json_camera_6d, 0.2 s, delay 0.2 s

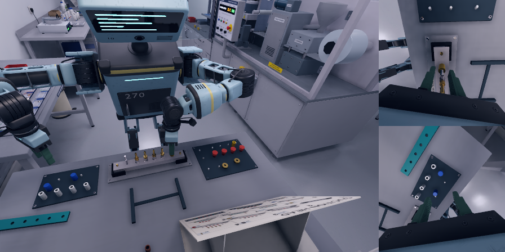R -500 108 623, -5 77 63, -88 -33 33, 52. L -75 98 778, -6 77 63, 5 64 -77, 32. Base. Camera 657, 6 -77 -63
{"right": {"position": [-0.500, 0.108, 0.623], "rotation": [-0.464, 0.540, -0.703, -0.885, -0.329, 0.331], "gripper": 0.052}, "left": {"position": [-0.075, 0.098, 0.778], "rotation": [0.997, 0.014, 0.074, 0.049, 0.635, -0.771], "gripper": 0.032}, "base": [0.000, 0.000, 0.000]}

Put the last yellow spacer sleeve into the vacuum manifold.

{"right": {"position": [-0.500, 0.108, 0.623], "rotation": [-0.464, 0.539, -0.703, -0.884, -0.329, 0.331], "gripper": 0.052}, "left": {"position": [-0.042, 0.058, 0.760], "rotation": [0.997, 0.014, 0.075, 0.049, 0.636, -0.770], "gripper": 0.032}, "base": [0.000, 0.000, 0.000]}
